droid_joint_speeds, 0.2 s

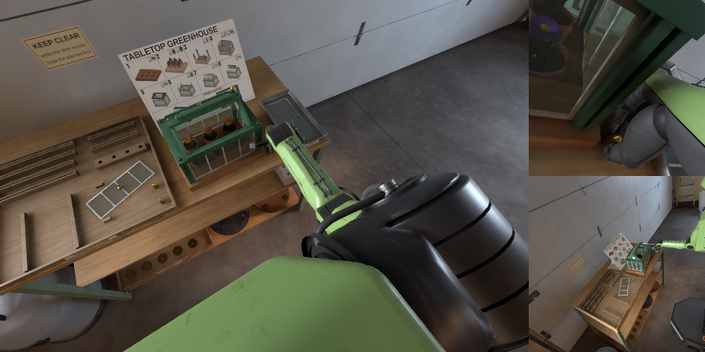R joints 12 17 75 -55 29, 548 -333 18, 0 0 -100, 89 -46 0, 11, tips 15 33 125, 24 59 125, 7 59 126, -10 40 66. Torso joints 779. Base. Camera 106 -34 756, 42 -25 -87, -52 -85 0

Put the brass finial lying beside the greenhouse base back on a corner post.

[0.00, 0.00, -0.01, 0.01, 0.00, 0.89, 0.000, -0.009, 0.001, 0.000, -0.014, 0.001, 0.000, 0.009, 0.002, 0.000, 0.000, 0.000, 0.000, 0.000, 0.000, 0.00]
